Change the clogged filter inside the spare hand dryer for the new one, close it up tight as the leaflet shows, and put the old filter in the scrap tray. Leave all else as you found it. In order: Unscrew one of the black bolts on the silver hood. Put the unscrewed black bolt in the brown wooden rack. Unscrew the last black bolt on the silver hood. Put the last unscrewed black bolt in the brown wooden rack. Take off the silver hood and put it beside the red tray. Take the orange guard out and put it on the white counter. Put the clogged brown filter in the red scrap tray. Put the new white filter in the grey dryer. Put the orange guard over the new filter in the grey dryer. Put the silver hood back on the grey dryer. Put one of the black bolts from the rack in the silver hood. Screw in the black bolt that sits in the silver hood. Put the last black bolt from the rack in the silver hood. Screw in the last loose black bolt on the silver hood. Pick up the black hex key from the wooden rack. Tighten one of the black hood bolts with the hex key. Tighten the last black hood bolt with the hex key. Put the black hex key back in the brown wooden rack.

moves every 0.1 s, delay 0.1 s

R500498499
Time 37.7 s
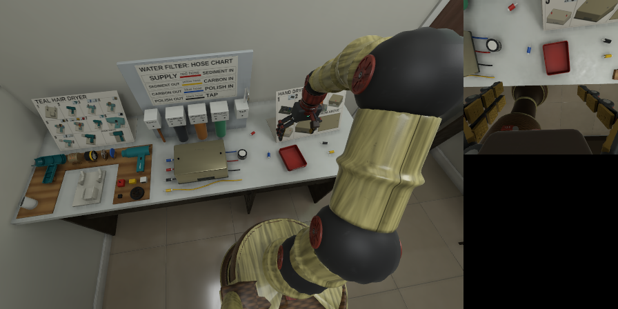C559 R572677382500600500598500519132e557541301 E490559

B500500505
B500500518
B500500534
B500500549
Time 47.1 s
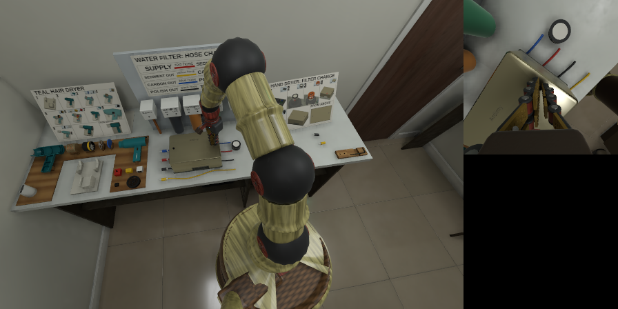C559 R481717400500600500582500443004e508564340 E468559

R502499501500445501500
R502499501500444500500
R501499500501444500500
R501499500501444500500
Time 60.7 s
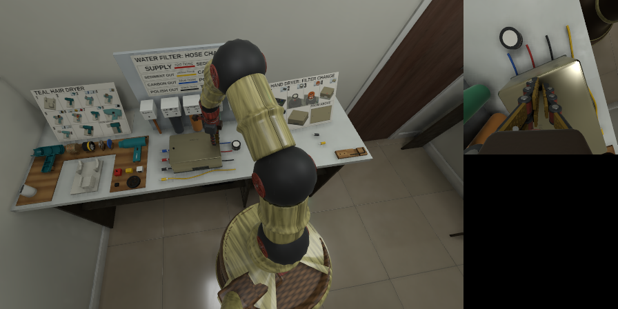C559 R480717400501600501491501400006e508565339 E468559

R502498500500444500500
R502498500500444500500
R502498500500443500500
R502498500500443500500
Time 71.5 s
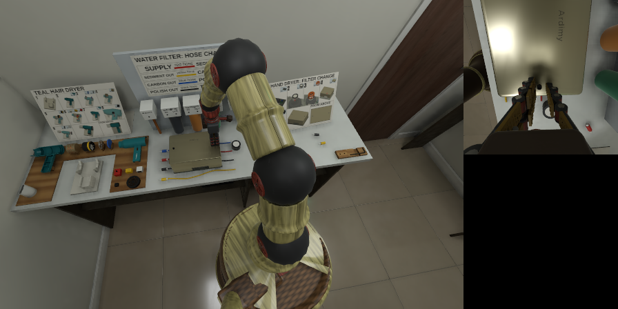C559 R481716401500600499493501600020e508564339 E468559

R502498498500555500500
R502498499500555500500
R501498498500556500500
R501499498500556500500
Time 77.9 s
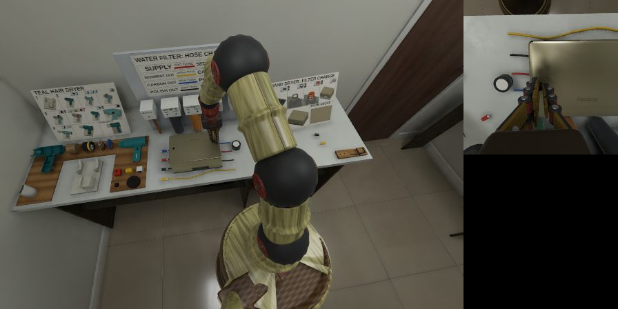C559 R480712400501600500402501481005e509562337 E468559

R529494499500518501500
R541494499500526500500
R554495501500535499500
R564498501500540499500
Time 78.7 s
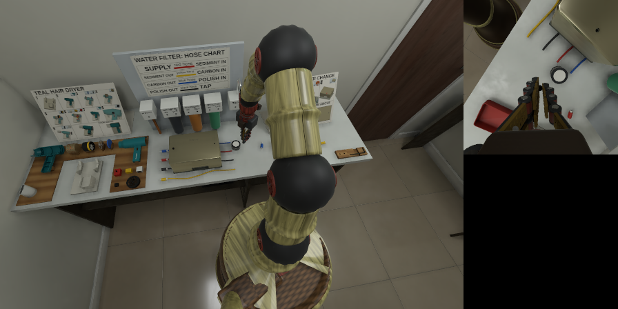C559 R522711402499600500428499569005e529557337 E468559

R565500500500543498500
R565498499499543498500
R565498499499543499500
R566498499500544499500
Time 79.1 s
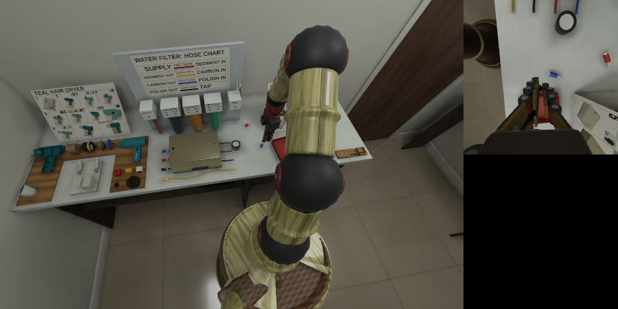C559 R551711403499600499484501599005e543558338 E468559

R566499499500544498500
R565499500500543498500
R564498501500543499500
R565497500500543499500
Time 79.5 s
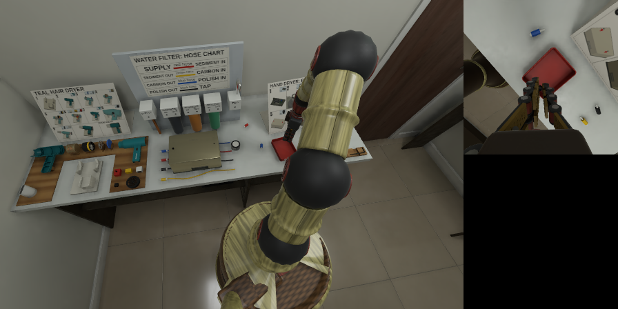C559 R578711404498600500547501588005e557560339 E468559

R565497500500543499500
R565498500500543499500
R566498500500544498500
R566497500499544498500
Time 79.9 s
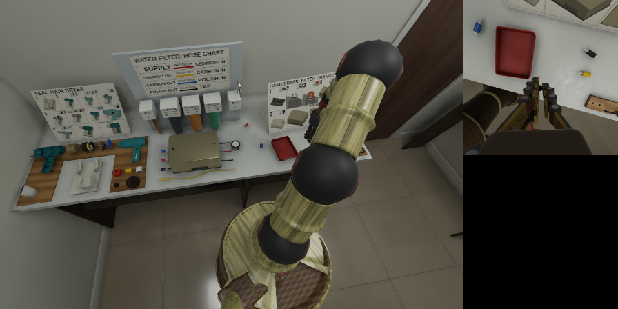C559 R606711404498600500591502541005e571565339 E468559

R566497501500543499500
R566500501500542499500
R564504500500541499500
R559510500500539499500
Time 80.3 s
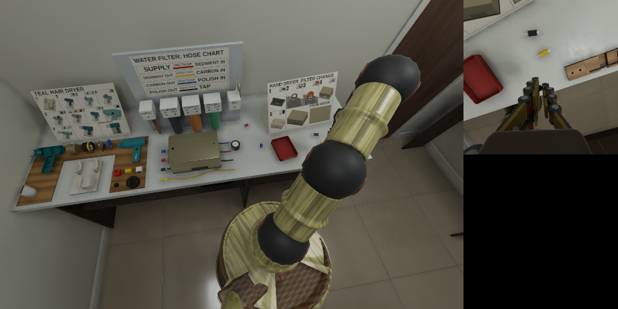C559 R631711405499600500599501486005e585572340 E468559

R553517500500536499500
R547523500500532498500
R538530500501526498500
R530533499501520498500
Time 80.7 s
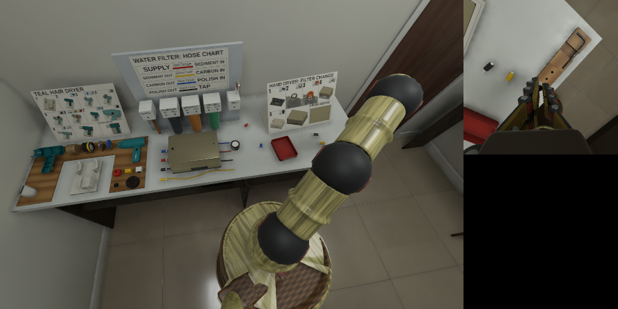C559 R654719406499600499577501437005e598586342 E468559

R520531498501513499500
R511525499501508499500
R503517500
R500510500
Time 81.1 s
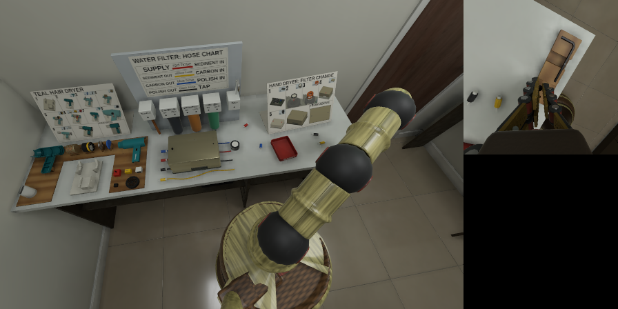C559 R664733406499600500561501420005e605599344 E468559

R499504499
R499500499
hold
hold
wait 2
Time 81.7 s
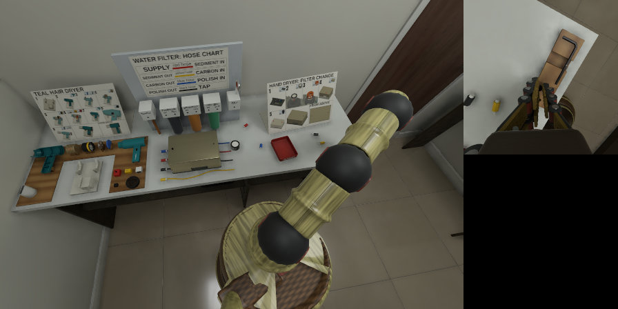C559 R664735406500600500561500421005e606602345 E468559

R498498499
hold
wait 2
R498498497
R497500495
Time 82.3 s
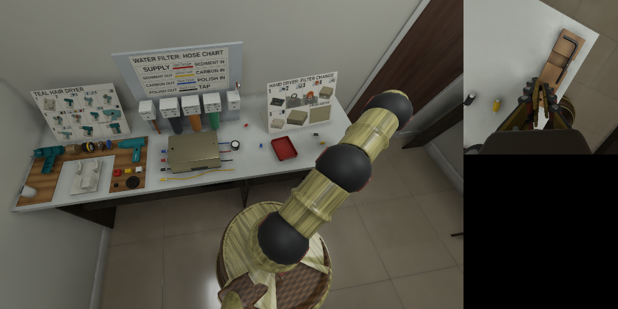C559 R664735406500600500561500421005e606601345 E468559

R496502491
R495503489
R496503490
R496504492
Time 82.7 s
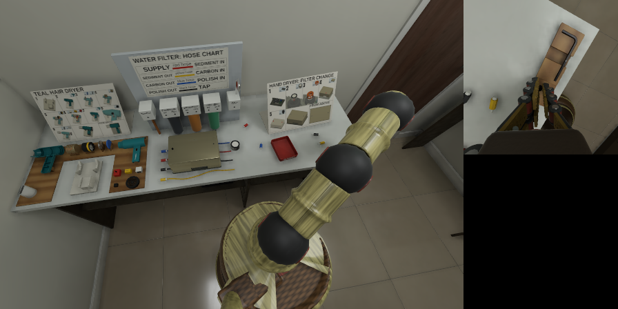C559 R663737404500600501561500421005e605600344 E468559

R498504495
R500503497
R500502498
R500501498
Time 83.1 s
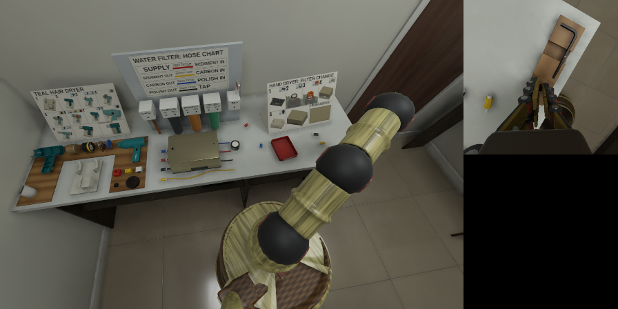C559 R662739402500600500561500421005e606601344 E468559

R500501498
hold
hold
hold
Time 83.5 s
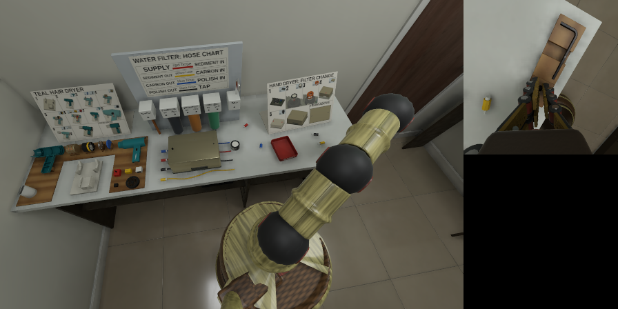C559 R662740401500600500561500421005e606601344 E468559

R499498499500501500514
hold
R500498498500500500500
R500499498
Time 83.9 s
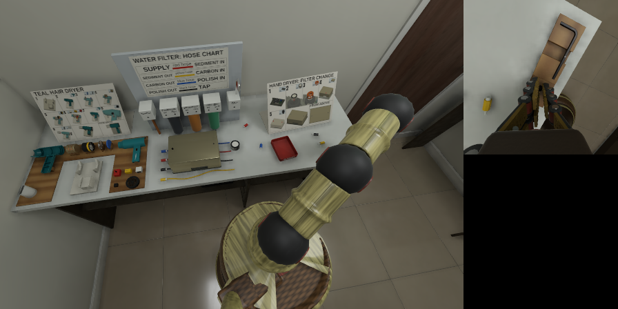C559 R662740401500600500560500420005e606601344 E468559

hold
hold
hold
hold
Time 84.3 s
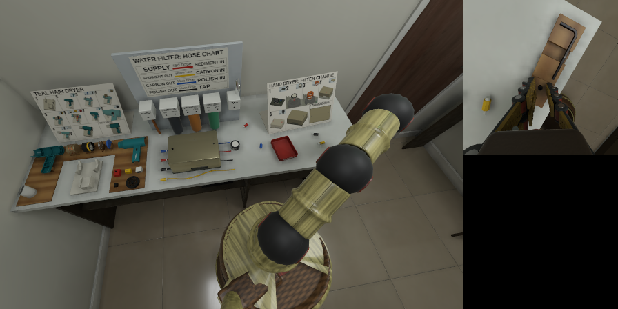C559 R662741401500600500561500420020e606602344 E468559

R499495499
R499491499
R498482499
R494473498500501500500
R487463498500502500500
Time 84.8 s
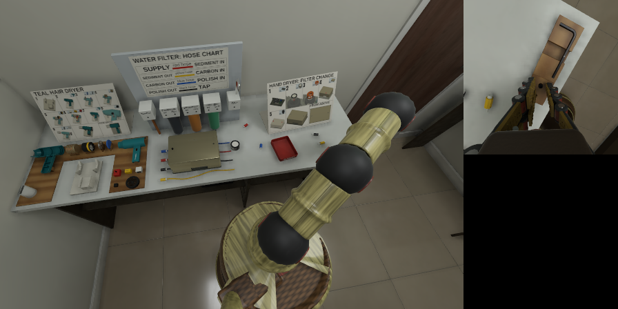C559 R661737401500600500561500420020e605599343 E468559

R478456498500503500500
R469454498500505500500
R459459498500506501500
R451467498499507501500
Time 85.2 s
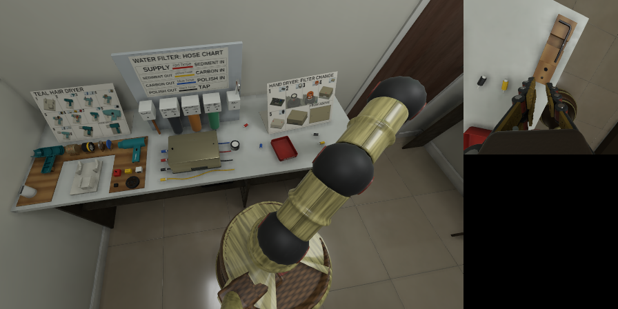C559 R653720401501600501556500417020e597583340 E468559

R446476498499508501500
R441485498500509501500
R436493497500510501500
R434498496499510501500
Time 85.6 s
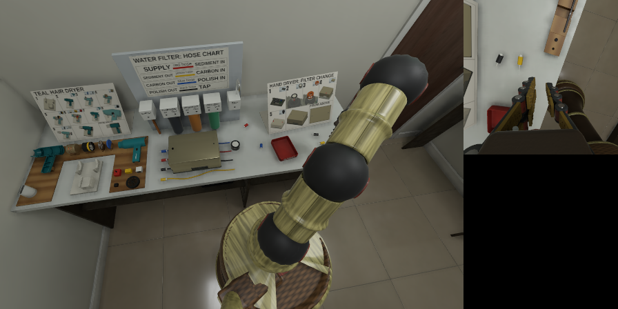C559 R634710401501600501548500412020e584569337 E468559

R433499495499510501500
R433498496500510501500
R434498497500510501500
R434499498500510501500
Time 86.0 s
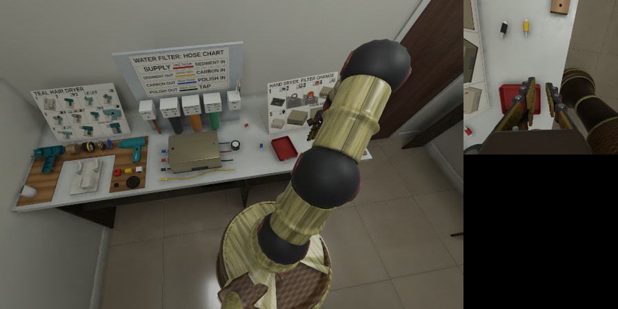C559 R603710399501600501532500405020e569562335 E468559

R434500498500510501500
R434499498500510501500
R433497498500510502500
R433497497500510502500
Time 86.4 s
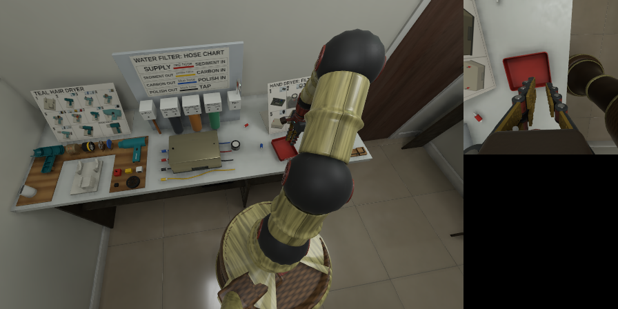C559 R575710399502600500518500402020e555558335 E468559

R434497495500510501500
R434498495500510501500
R435498495500510501500
R435499496500510501500
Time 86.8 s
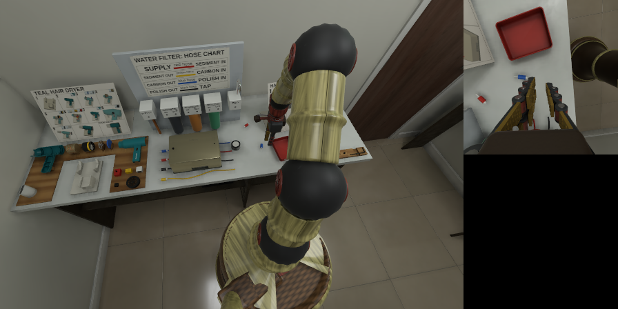C559 R547709397502600500503500400020e542555333 E468559

R435498496501510502500
R435499496501510502500
R435500497500510501500
R433500498500510501500
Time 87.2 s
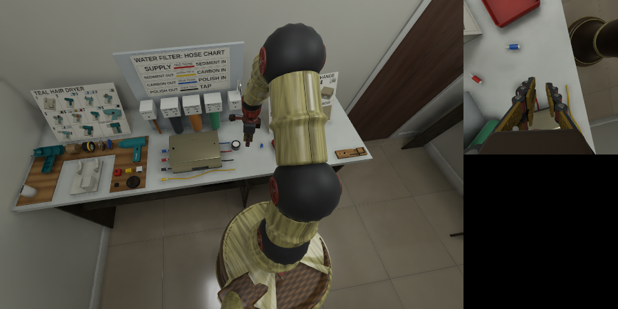C559 R523709395501600501490501401020e528554332 E468559

R432500499500510502500
R432500498500510502500
R433499499500510501500
R433498499500510501500
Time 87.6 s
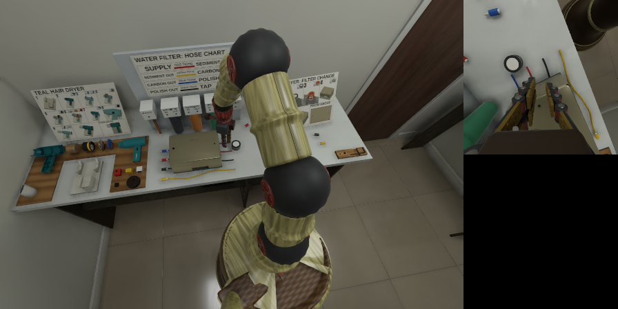C559 R495710394501600500475501403020e514557333 E468559

R433498496500510502500
R433498495500510502500
R434498497500510501500
R436499498500509501500
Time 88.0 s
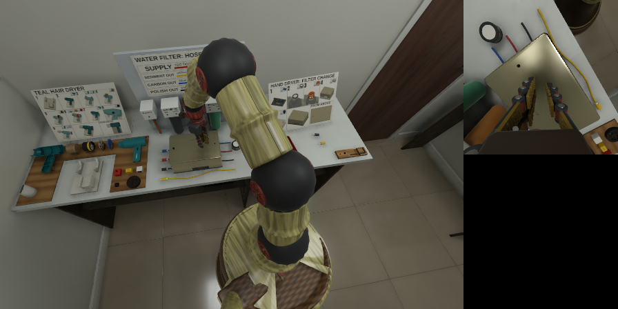C559 R466709393501600500460501408020e500561332 E468559

R440500498500509501500
R448501498500508502500
R457500499501507502500
R470501499500505501500
